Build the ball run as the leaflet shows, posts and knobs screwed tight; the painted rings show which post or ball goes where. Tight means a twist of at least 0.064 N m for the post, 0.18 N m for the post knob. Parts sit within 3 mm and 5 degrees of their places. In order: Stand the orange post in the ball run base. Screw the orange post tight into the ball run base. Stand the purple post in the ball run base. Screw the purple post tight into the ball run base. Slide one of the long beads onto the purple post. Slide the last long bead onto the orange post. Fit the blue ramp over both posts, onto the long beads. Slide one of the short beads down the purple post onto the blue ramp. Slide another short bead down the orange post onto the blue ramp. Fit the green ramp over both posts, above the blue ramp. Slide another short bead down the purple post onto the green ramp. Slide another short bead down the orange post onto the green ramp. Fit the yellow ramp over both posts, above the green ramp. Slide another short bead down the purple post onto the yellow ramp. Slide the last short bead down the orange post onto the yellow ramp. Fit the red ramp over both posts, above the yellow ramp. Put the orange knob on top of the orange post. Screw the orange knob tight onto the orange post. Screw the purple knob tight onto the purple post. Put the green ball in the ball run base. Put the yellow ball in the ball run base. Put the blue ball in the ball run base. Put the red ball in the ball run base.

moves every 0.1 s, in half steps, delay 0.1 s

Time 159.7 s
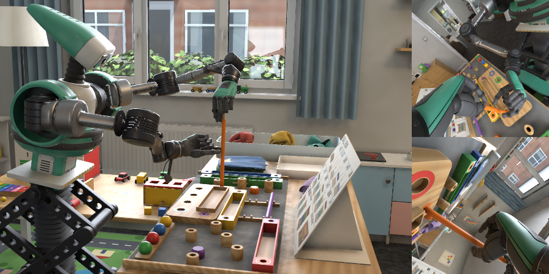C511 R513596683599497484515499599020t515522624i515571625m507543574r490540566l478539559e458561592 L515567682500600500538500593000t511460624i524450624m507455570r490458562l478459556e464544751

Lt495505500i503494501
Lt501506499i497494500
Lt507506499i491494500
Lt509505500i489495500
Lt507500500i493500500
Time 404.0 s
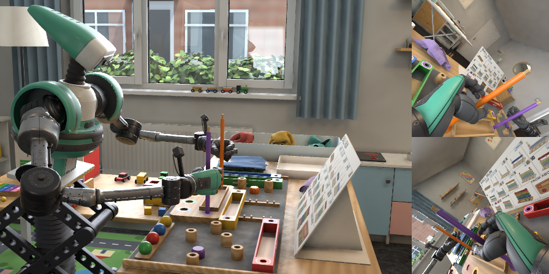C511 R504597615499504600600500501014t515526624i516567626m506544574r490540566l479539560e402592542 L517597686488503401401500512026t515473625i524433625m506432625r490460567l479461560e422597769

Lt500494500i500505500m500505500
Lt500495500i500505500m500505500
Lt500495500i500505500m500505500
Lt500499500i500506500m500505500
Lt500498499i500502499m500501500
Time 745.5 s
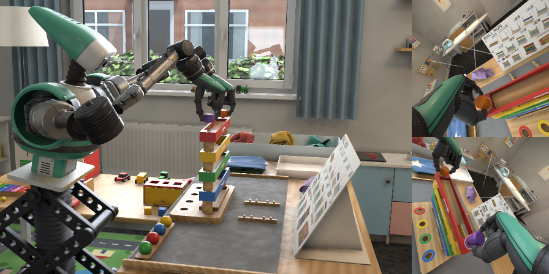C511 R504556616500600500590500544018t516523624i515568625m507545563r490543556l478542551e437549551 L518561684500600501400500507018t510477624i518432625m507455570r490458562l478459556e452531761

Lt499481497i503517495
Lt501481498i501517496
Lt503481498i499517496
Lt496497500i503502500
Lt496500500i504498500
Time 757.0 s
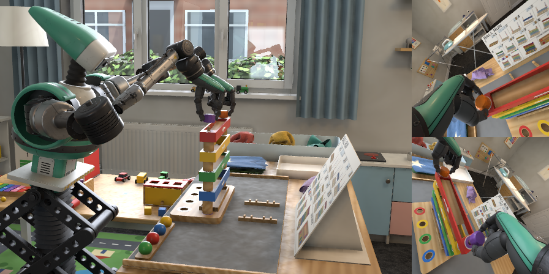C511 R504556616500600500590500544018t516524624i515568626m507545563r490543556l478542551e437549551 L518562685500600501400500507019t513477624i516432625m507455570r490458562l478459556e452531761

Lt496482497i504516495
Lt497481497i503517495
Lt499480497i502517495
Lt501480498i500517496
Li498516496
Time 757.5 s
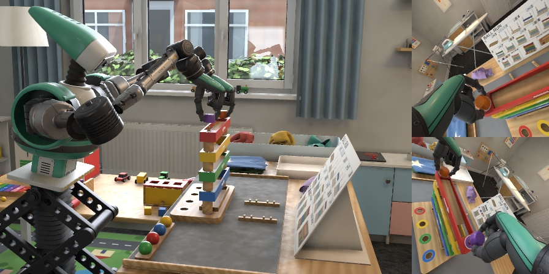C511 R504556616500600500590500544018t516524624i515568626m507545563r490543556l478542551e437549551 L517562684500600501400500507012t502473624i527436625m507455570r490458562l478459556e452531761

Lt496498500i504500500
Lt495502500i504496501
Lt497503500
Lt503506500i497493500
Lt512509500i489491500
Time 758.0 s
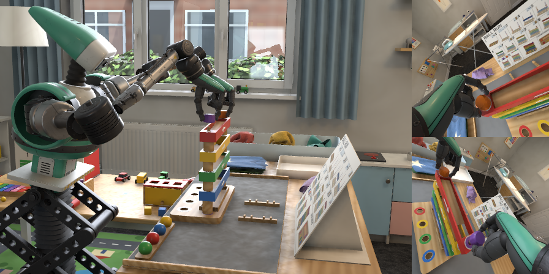C511 R504556616500600500590500544018t516524624i515568626m507545563r490543556l478542551e437549551 L518562685500600501400500507011t494472624i535436626m507455570r490458562l478459556e452531761

Lt517509500i483491500
Lt515505499i485496499
Lt509497499i492504499
Lt504488498i498512498
Lt502484497i501516497
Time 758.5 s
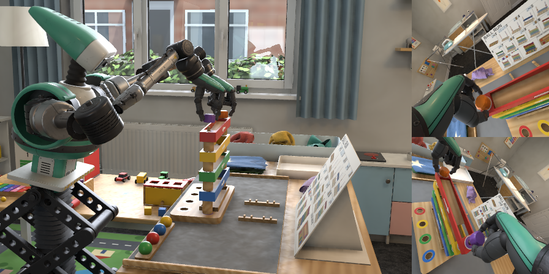C511 R504556616500600500590500544018t516524624i515568626m507545563r490543556l478542551e437549551 L518562685500600501400500507023t514479624i516428625m507455570r490458562l478459556e452531761

Lt498485497i502515497
Lt497486497i503514497
Lt497485497i504515496
Lt497484497i505515496
Lt497483497i505516496
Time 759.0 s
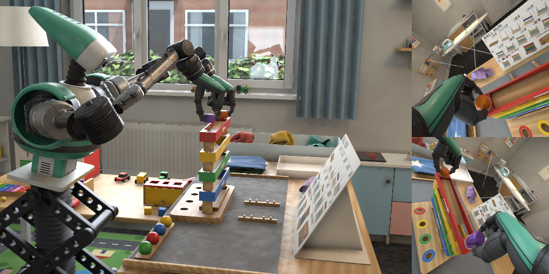C511 R504556616500600500590500544018t516524624i515568626m507545563r490543556l478542551e437549551 L518562685500600500400500507017t511476624i517432625m507455570r490458562l478459556e452531761

Lt497482497i504516495
Lt499481498i502516496
Lt501481498i500516496
Lt503482498i498516496
Lt496498500i503501500
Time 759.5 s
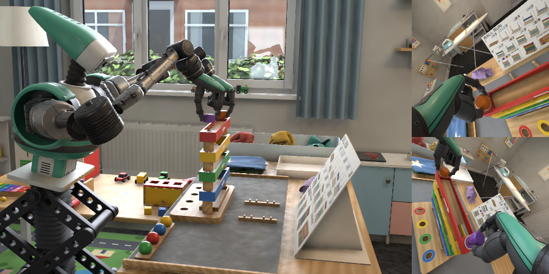C511 R504555616500600500590500544018t516524624i515568626m507545563r490543556l478542551e437549551 L517562685500600501400500507008t499470624i530438625m507455570r490458562l478459556e452531761

Lt495501500i504498500
Lt496503500i504496500
Lt501505500i500494500
Lt509508500i492491500
Rt499508499i501491498 L502504501t516509500i485491500
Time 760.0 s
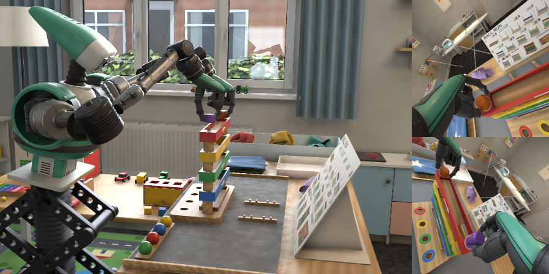C511 R504556616500600500590500544018t516524624i515568626m507545563r490543556l478542551e437549551 L518562685500600501400500507012t494472624i534435625m507455570r490458562l478459556e452531761

Lt517507500i484494500
L503504502t511501499i489501499
Lt506492499i496509499
Lt502485497i500516497
Lt498484497i502516497
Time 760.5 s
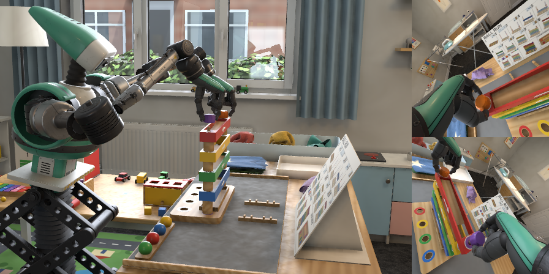C511 R504556616500600500590500544018t514524624i515568626m507545563r490543556l478542551e437549551 L518562685500600501400500507020t514478624i515431625m507455570r490458562l478459556e452531761

Rt502508498
Lt498484497i504515496
Lt497484497i504515496
Lt497483497i505516496
Lt497481497i504516496
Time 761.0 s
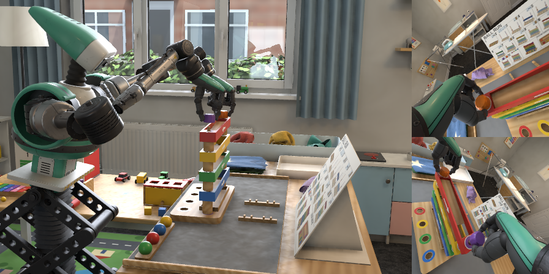C511 R504556616500600500590500544018t515524624i515568626m507545563r490543556l478542551e437549551 L518562685500600501400500507018t510477624i519432625m507455570r490458562l478459556e452531761

Lt498480497i503517495
Lt499480498i501517496
Lt502480498i499517496
Lt496496500i504503500
Lt496499500i504499500
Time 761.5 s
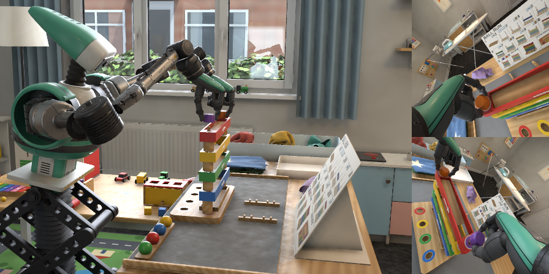C511 R504555616500600500590500544018t515524624i515568626m507545563r490543556l478542551e437549551 L517562684500600501400500507009t499471624i530439625m507455570r490458562l478459556e452531761

Lt495501500i503496500
Lt498503500i501496500
Lt505507500i495493500
Lt514509500i488491500
Lt518509499i484492500
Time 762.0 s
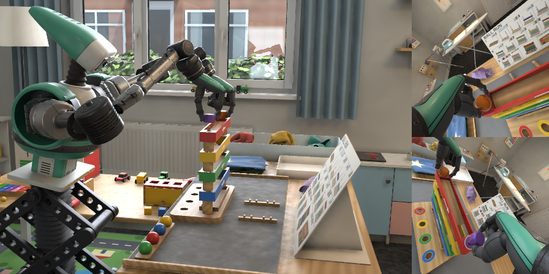C511 R504556616500600500590500544018t515524624i515568626m507545563r490543556l478542551e437549551 L518562685500600501400500507016t498475625i531432625m507455570r490458562l478459556e452531761

Lt514504499i487497500
Lt508495499i494506499
Lt504487498i499514498
Lt502483497i501517497
Lt498485497i502515497
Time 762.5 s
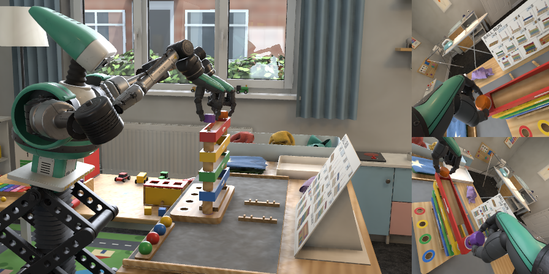C511 R504556616500600500590500544018t515524624i515568626m507545563r490543556l478542551e437549551 L518562685500600501400500507019t515477624i516431625m507455570r490458562l478459556e452531761

Lt497485497i503514496
Lt496485497i504515496
Lt496484497i504515496
Lt497482497i504516496
Lt498482497i504516495
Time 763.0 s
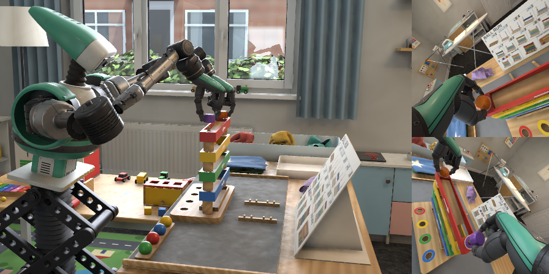C511 R504556616500600500590500544018t515524624i515568626m507545563r490543556l478542551e437549551 L518562685500600501400500507017t509476624i520433626m507455570r490458562l478459556e452531761

Lt499481497i502517495
Lt501481498i500517496
Lt503482498
Lt497499500i504500500
Lt496502500i504496500
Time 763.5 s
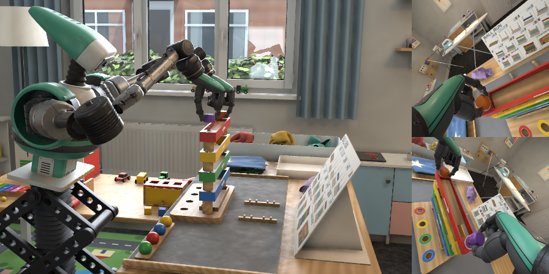C511 R504555616500600500590500544018t515524624i515568626m507545563r490543556l478542551e437549551 L518562685500600501400500507007t498469624i531440625m507455570r490458562l478459556e452531761

Lt496503500
Lt502506500i498493500
Lt510509500i490491500
L502504501t517509500i484491500
Lt516507500i485495500
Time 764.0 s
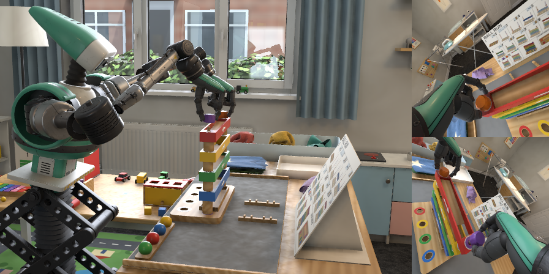C511 R504556616500600500590500544018t515524624i515568626m507545563r490543556l478542551e437549551 L518562685500600501400500507017t499475624i530432625m507455570r490458562l478459556e452531761

Lt510499499i491503499
Lt505490498i497511498
Lt502483497i500516497
Lt498484497i502515497
Li503515497
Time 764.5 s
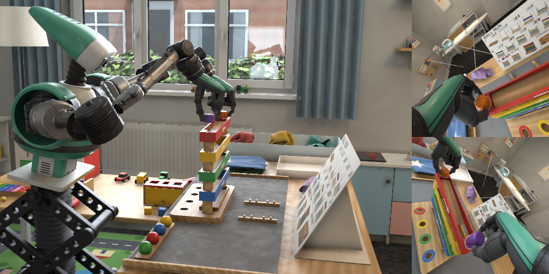C511 R504556616500600500590500544018t515524624i515568626m507545563r490543556l478542551e437549551 L518562685500600501400500507019t514477623i515431625m507455570r490458562l478459556e452531761

Lt497485497i504515496
Lt497484497i504516496
Lt497483497i505516496
Lt497481497i504517495
Lt498480498i503517496
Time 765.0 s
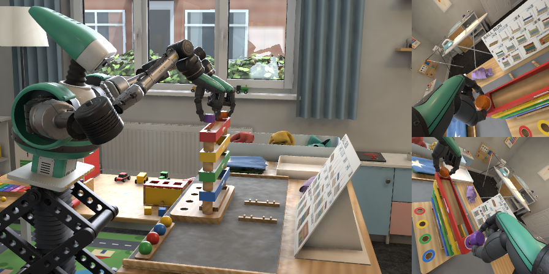C511 R504556616500600500590500544018t515524624i515568626m507545563r490543556l478542551e437549551 L518562684500600501400500507017t508476624i521433625m507455570r490458562l478459556e452531761

Lt500480498i501517496
Lt502481498i498516496
Lt496497500i503502500
Lt496500500i504498500
Lt495502500i504497500
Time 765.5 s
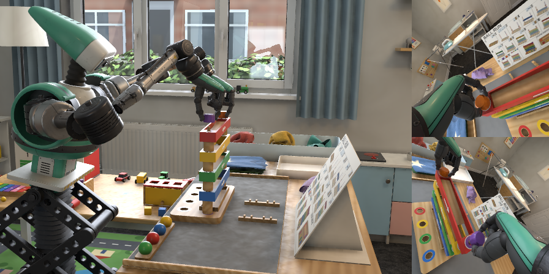C511 R504555616500600500590500544018t515524624i515568626m507545563r490543556l478542551e437549551 L517562684500600501400500507008t498470624i531439625m507455570r490458562l478459556e452531761

Lt499504500i501495500
Lt507507500i494492500
Lt515509500i486491500
Lt518508500i483493500
Lt513502499i488499499
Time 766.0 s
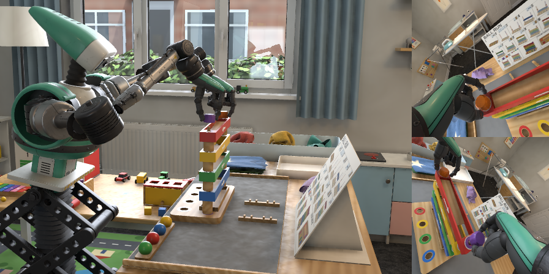C511 R504556616500600500590500544018t515524624i515568626m507545563r490543556l478542551e437549551 L518562685500600501400500507019t502477625i527430625m507455570r490458562l478459556e452531761

Lt507493499i495508499
Lt503485497i500515497
Lt501484497i501516497
Lt497486497i502515497
Lt497485497i504515497
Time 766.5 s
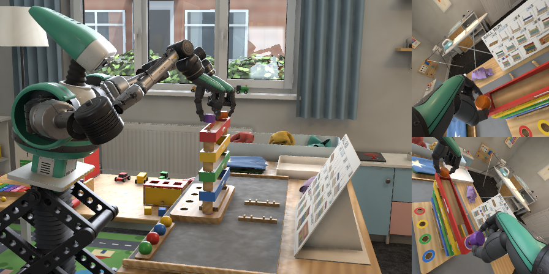C511 R504556616500600500590500544018t515524624i515568626m507545563r490543556l478542551e437549551 L518562685500600501400500507018t515476624i515432625m507455570r490458562l478459556e452531761

Lt497485497i505515496
L503504502t497483497i505515496
Lt497482497i504516495
Lt497481497i503516495
Lt498481498i501517496
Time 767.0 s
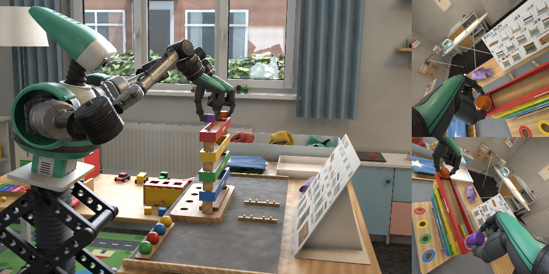C511 R504556616500600500590500544018t515524624i515568626m507545563r490543556l478542551e437549551 L518562685500600501400500507015t506474624i524434625m507455570r490458562l478459556e452531761

Lt500481498i499517496
Lt502481498i498516496
Lt495498499i505501500
Lt494501499i505497500
Lt495503499i503496500
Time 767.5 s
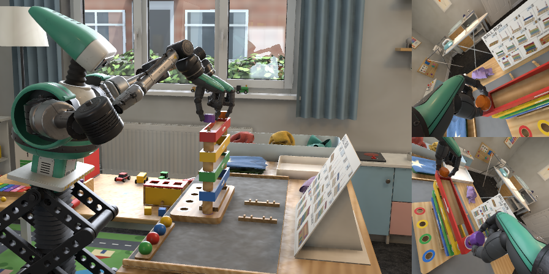C511 R504556616500600500590500544018t515524624i515568626m507545563r490543556l478542551e437549551 L518562685500600501400500506008t499470625i532439625m507455570r490458562l478459556e452531761

Lt503506500i497493500
Lt512509500i489491500
Lt517509500i483492500
Lt515505500i485496500
Lt509497499i492504499
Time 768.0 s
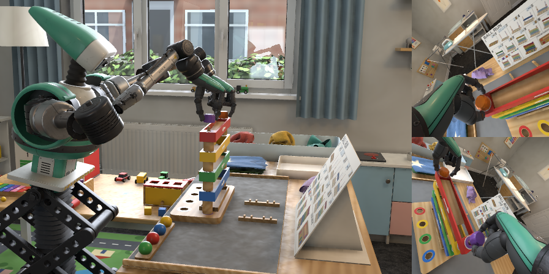C511 R504556616500600500590500544018t515524624i515568626m507545563r490543556l478542551e437549551 L518562685500600501400500507022t506479624i524428626m507455570r490458562l478459556e452531761

Lt504488498i498513498
Lt502483497i501517497
Lt498485497i502515497
Lt497486497i503514496
Lt497485497i504515496
Lt496484497i505515496
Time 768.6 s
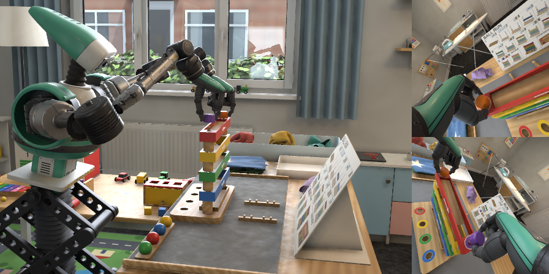C511 R504556616500600500590500544018t515524624i515568626m507545563r490543556l478542551e437549551 L518562685500600500400500507018t514476624i516432625m507455570r490458562l478459556e452531761

Lt494483497i505516496
Lt494481497i505517496
Lt495480497
Lt497480497i501518495
Lt498480497
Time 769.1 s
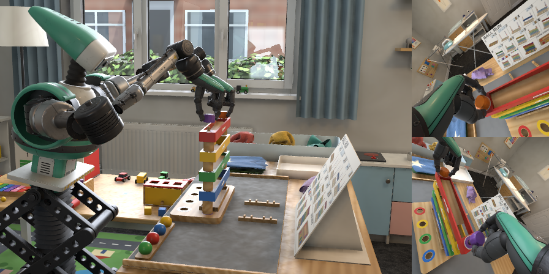C511 R504556616500600500590500544018t515524624i515568626m507545563r490543556l478542551e437549551 L517562684500600500400500507013t507474625i527437625m507455570r490458562l478459556e452531761

Lt490496499i504501500
Lt489498498i505497500
Lt490501499i504495501
Lt499503499i500493500
Lt508508500i492491500
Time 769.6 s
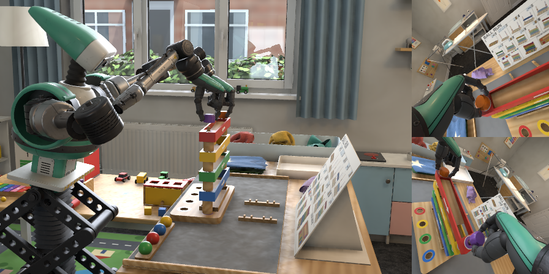C511 R504556616500600500590500544018t515524624i515568626m507545563r490543556l478542551e437549551 L518562685500600501400500507010t495471624i534437625m507455570r490458562l478459556e452531761

Lt516509500i485491500
Lt517508499i484494500
L503504502t512501499i490501500
Lt506491499i496509499
Lt502484497i500516497
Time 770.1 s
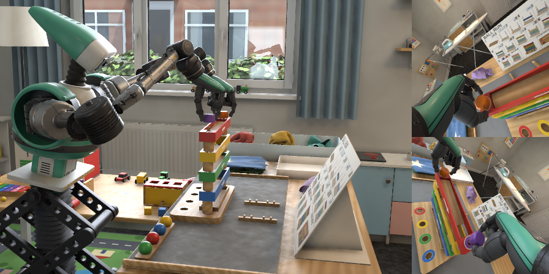C511 R504556616500600500590500544018t515524624i515568626m507545563r490543556l478542551e437549551 L518562685500600501400500507024t513481624i517427625m507455570r490458562l478459556e452531761

Lt498484497i502516497
hold
Lt497485497i503514496
Lt497484497i504515496
Lt496483497i505515496
Lt495482497i505516496
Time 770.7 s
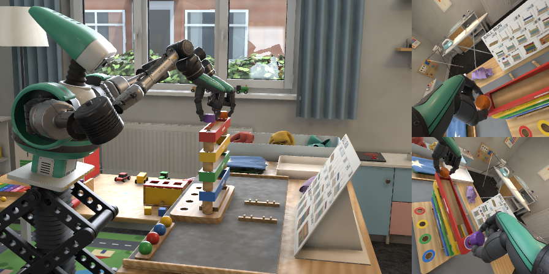C511 R504556616500600500590500544018t515524624i515568626m507545563r490543556l478542551e437549551 L518562685500600500400500507017t512476624i518433625m507455570r490458562l478459556e452531761

Lt495481497i504517495
Lt496480497i502518495
Lt497480497i499516496
Lt490495499i504501501
Lt489497499i504498501
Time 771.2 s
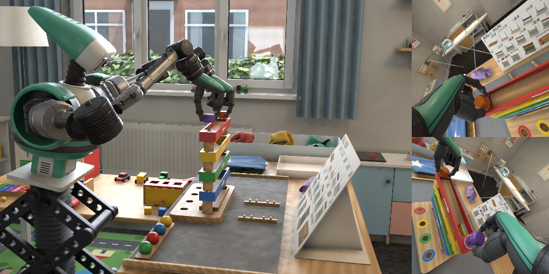C511 R504555616500600500590500544018t515524624i515568626m507545563r490543556l478542551e437549551 L517562684500600500400500507008t505471625i530441625m507455570r490458562l478459556e452531761

Lt490501499i504495501
Lt497501499i502495500
Lt505506499i495492499
Lt513509500i487491500
Lt517509500i483492500
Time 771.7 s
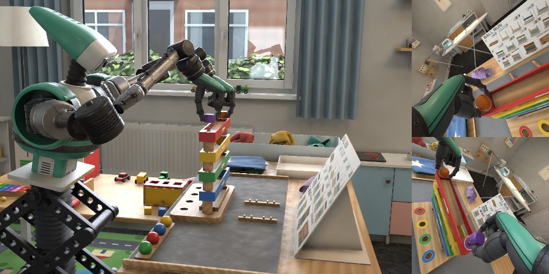C511 R505556616500600500590500544018t515524624i515568626m507545563r490543556l478542551e437549551 L518563685500600500400500507013t496473624i533434625m507455570r490458562l478459556e452531762

Lt514504500i487497500
Lt508495499i494506499
Lt504487498i499514498
Lt502483497i501516497
Lt498485497i502515497
